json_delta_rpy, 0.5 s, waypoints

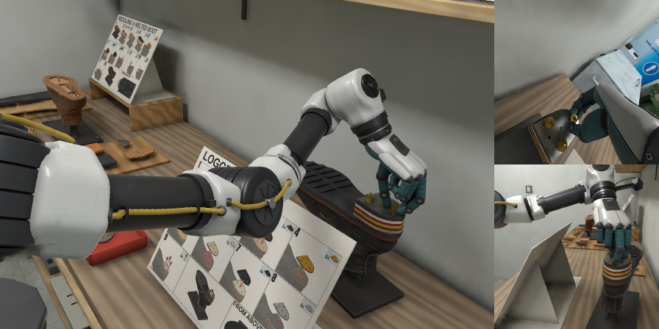R 473 -635 238, 0 0 -100, -40 -92 0, 11, tips 14 33 124, 23 60 125, 6 58 125, -10 43 56, -22 42 51. Base. Camera -270 -427 658, 89 9 -44, 12 -99 4

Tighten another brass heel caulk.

{"arm": {"position": {"x": 0.1, "y": -1.8, "z": -0.1}, "rotation": {"roll": 0.1, "pitch": 0.0, "yaw": 51.7}, "grip": 0.20, "thumb": {"thumb_x": 0.1, "thumb_y": -4.7, "thumb_z": 0.2}, "index": {"index_x": 0.2, "index_y": 4.1, "index_z": -0.1}, "middle": {"middle_x": -0.1, "middle_y": 3.9, "middle_z": -0.1}, "ring": {"ring_x": -0.1, "ring_y": 0.2, "ring_z": -0.2}, "little": {"little_x": 0.8, "little_y": 0.0, "little_z": 0.8}}}
